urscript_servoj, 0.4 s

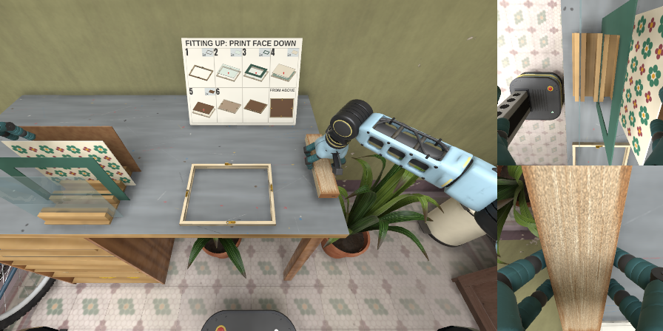R joints 63 47 -72 93 61 -78 -45, 557 -226 911, 26 0 -97, 1 100 1, 47, tips 18 -32 131, 19 32 131, -19 32 131, -19 -32 131. L joints 122 90 -105 98 -88 107 8, 390 497 1099, 0 0 -100, 100 0 0, 112, tips 19 79 123, 19 -80 123, -19 -79 123, -19 79 123. Torso joints 736. Base. Head 0 51. Camera 128 1 1430, 62 0 -78, 0 -100 0
servoj([1.0983, 0.8118, -1.2484, 1.6187, 1.0708, -1.3618, -0.7868]) # right
rq_move(147) # right
set_thumb([0.018, -0.032, 0.131]) # right
set_index([0.019, 0.032, 0.131]) # right
set_middle([-0.019, 0.032, 0.131]) # right
set_ring([-0.019, -0.032, 0.131]) # right
servoj([2.1310, 1.5724, -1.8391, 1.7114, -1.5330, 1.8602, 0.1439]) # left
rq_move(0) # left
set_thumb([0.019, 0.079, 0.123]) # left
set_index([0.019, -0.080, 0.123]) # left
set_middle([-0.019, -0.079, 0.123]) # left
set_ring([-0.019, 0.079, 0.123]) # left
set_torso([0.736])
set_base([0.000, 0.000, 0.0000])
set_head([-0.0015, 0.8985])

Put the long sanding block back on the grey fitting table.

servoj([1.0895, 0.7944, -1.2545, 1.5845, 1.0687, -1.3498, -0.8002]) # right
rq_move(181) # right
set_thumb([0.018, -0.009, 0.125]) # right
set_index([0.020, -0.002, 0.119]) # right
set_middle([-0.018, -0.003, 0.119]) # right
set_ring([-0.018, 0.003, 0.118]) # right
set_middle([-0.019, -0.080, 0.123]) # left
set_base([0.000, 0.000, -0.0001])
set_head([-0.0044, 0.8960])
